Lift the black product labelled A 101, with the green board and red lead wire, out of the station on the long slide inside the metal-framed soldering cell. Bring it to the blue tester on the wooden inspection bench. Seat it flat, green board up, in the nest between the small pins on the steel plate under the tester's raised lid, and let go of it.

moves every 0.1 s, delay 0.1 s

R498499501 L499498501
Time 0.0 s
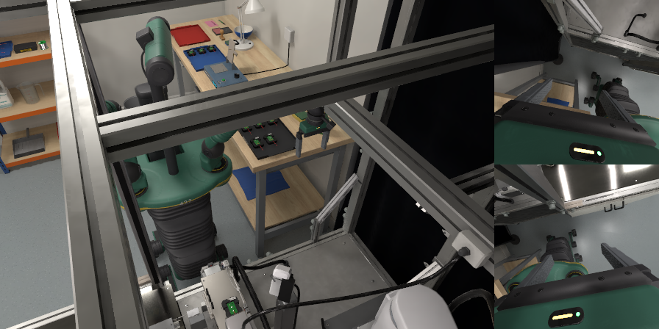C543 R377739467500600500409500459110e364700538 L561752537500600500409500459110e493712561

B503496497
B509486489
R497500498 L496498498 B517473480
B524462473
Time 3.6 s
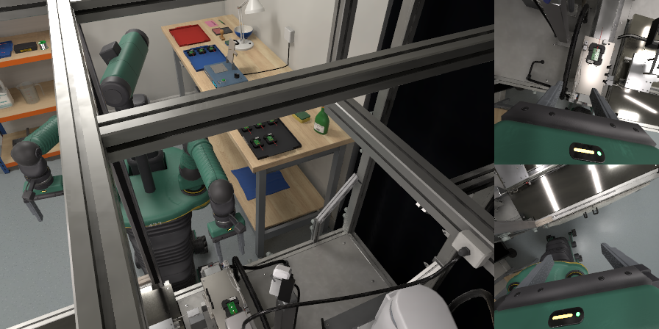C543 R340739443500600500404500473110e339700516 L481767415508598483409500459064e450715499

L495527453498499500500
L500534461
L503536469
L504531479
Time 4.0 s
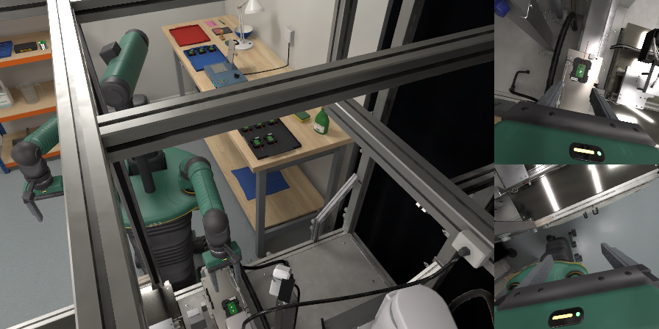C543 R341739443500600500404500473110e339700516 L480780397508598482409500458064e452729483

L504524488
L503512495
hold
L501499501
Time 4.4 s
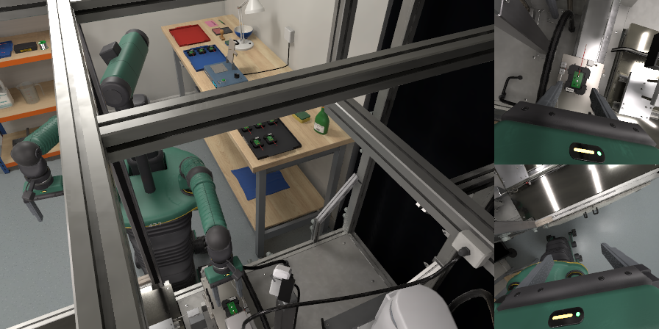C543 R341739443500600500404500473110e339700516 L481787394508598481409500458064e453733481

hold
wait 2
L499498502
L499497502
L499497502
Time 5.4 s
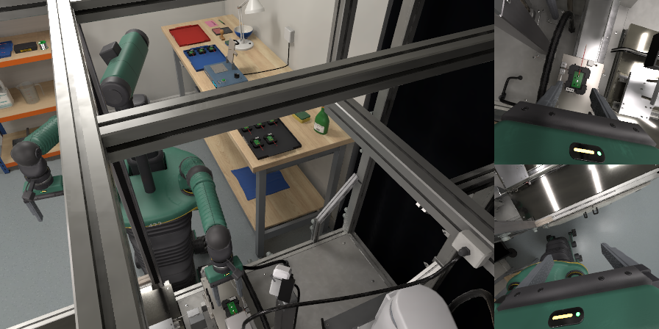C543 R341739443500600500404500473110e339700516 L481787394508598481409500459060e453733481

L501511498
L500511500
L500511501
L500510502
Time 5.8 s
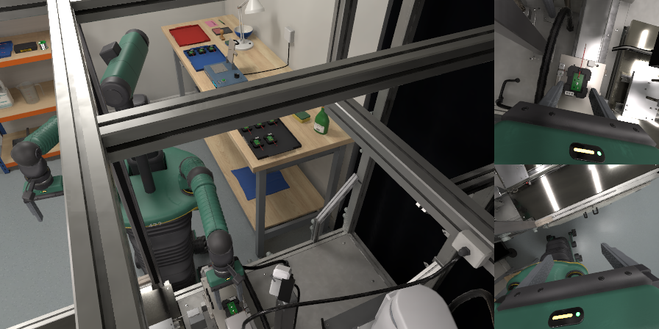C543 R341739443500600500404500473110e339700516 L481793393508598481408500460060e453733481

L500506502
hold
hold
L500498501500500500496
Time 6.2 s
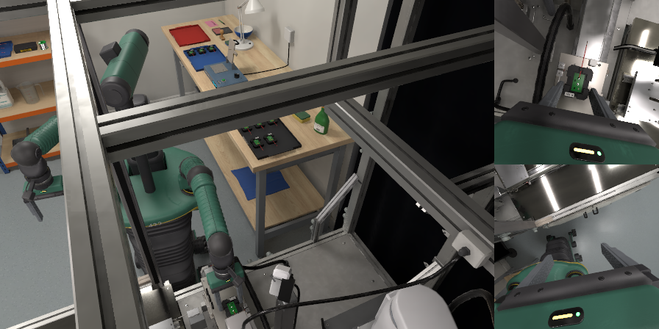C543 R341739443500600500404500473110e339700516 L481795393508598481408500460060e453733481

L500498501500500500460
L500499501500500500460
L500498502500500500490
L500493502500500500490
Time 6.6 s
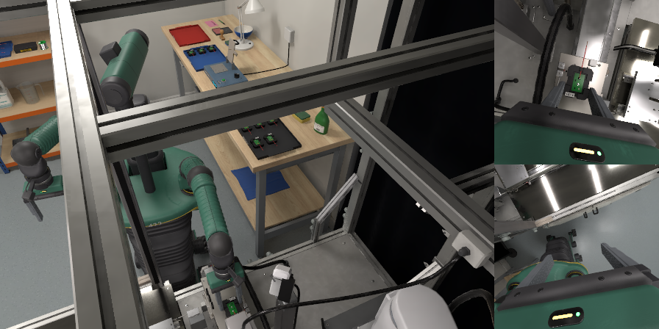C543 R341739443500600500404500473110e339700516 L482794393508598481408500460054e453733481

L500486502500500500490
L499474504
L496465509500501500500
L492459519500505500500
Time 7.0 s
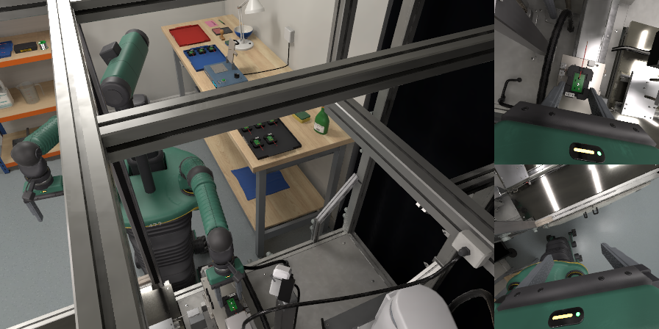C543 R341739443500600500404500473110e339700516 L481785395508598481408500461054e453732482

L488459528500510500500
L484465537500514500500
L482471542500516500500
L481477544500518500500
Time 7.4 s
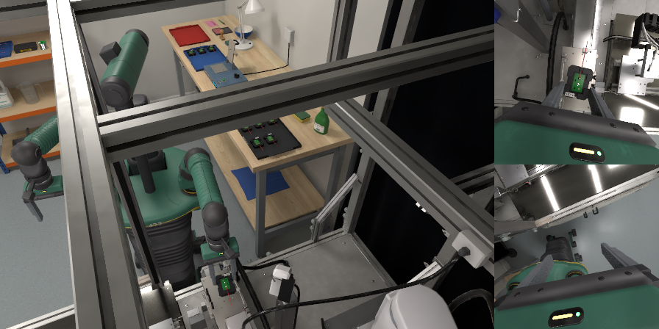C543 R341739443500600500404500473110e339700516 L475771408505598479402500478054e450716497

L481481546501519500500
L480484547501519500500
L480486548501518500500
L479489548501518501500
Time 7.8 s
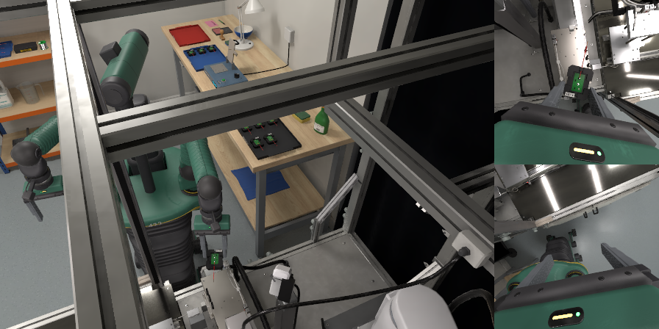C543 R341739443500600500404500473110e339700516 L467765427500598478400501505054e444705516

L479491547501518501500
L482493541501516500500
L486495534501513500500
L492497520
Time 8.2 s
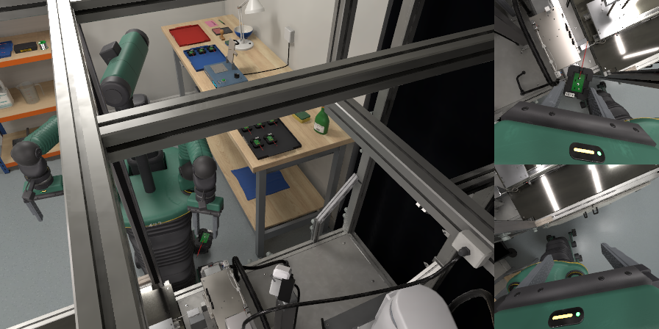C543 R340739443500600500404500473110e339700515 L459762443495598479404501527054e437701532

hold
L499499501501501500500
L500499500
hold
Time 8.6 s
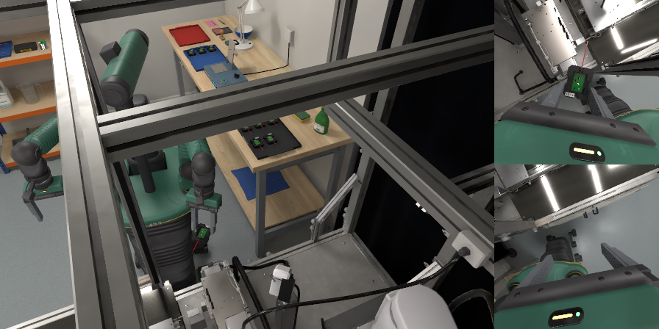C543 R341739443500600500404500473110e339700515 L458762445494598480405500530054e437701532

B498500503
B493502511
B485505522
B477508533
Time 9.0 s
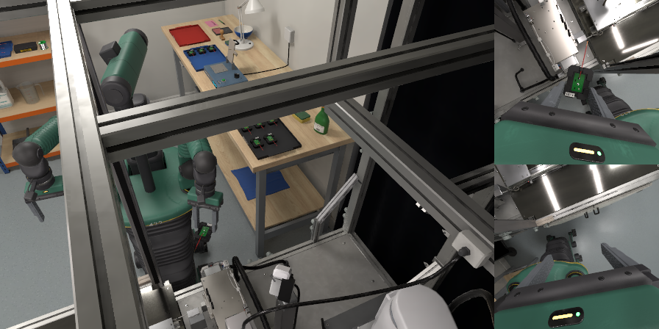C543 R343739444500600500405500470110e340700517 L461762450495598480404500526054e437701538

B469510544
B462511553
B456513561
B452514568
